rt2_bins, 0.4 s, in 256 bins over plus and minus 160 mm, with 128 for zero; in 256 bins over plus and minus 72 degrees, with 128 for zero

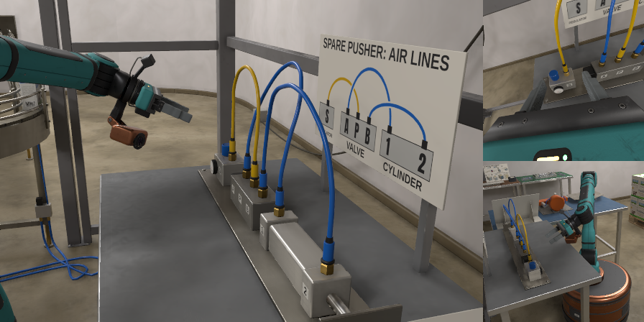R 381 416 199, 88 14 -45, 16 -99 0, 70. Camera 467 -728 452, 4 95 -31, 100 -5 1

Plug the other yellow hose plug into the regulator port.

1 128 128 128 128 128 128 93
